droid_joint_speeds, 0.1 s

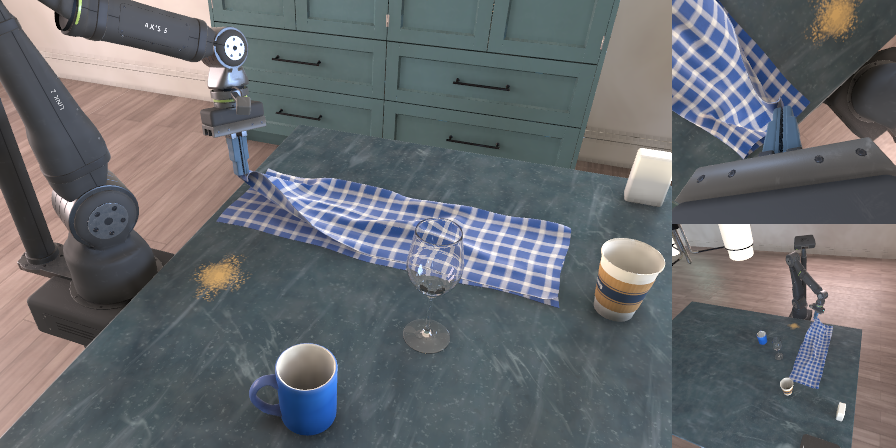R joints -59 -5 120 -15 71 95, 203 198 109, 16 -21 -96, -51 -86 10, 2. Camera 722 -646 675, -29 76 -58, 94 35 -1

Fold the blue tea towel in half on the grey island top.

[-0.21, -0.03, 0.11, -0.18, -0.05, 1.30, 0.96]
